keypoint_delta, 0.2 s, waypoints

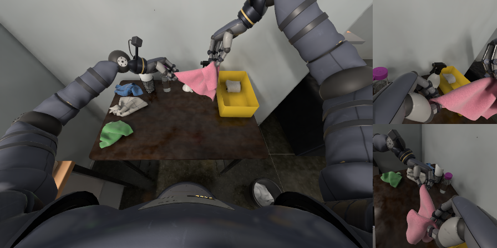R 111 269 442, -14 89 -43, -69 22 69, 3, tips 18 40 122, 21 59 125, 5 58 124, -12 56 122, -27 57 109. L -46 353 481, 79 58 -21, -26 0 -97, 0, tips 16 -41 123, 21 -56 125, 4 -55 124, -13 -52 122, -28 -54 109. Base. Head 0 57. Camera 1301, 0 84 54, 100 0 0

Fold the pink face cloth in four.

R501497499497501503503499497t498500500i500499500m499501501r500503500l499504500 L500500500501500504499500496t501490497i499508497m500501499r500500500l500500500 B500500500
